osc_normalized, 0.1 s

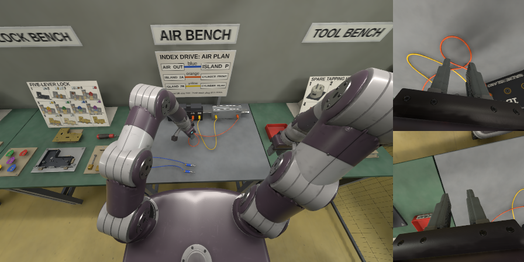R 304 -369 201, 5 0 -100, 0 100 0, 31. L 493 20 82, 18 -20 -96, 75 66 1, 31. Base. Camera 15 -4 784, 58 -2 -81, -3 -100 0

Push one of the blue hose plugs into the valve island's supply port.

[0.000, 0.000, 0.000, 0.000, 0.000, 0.000, 0.33, -0.134, 0.019, -0.007, 0.014, 0.008, -0.215, 0.33, 0.000, 0.000, 0.000]
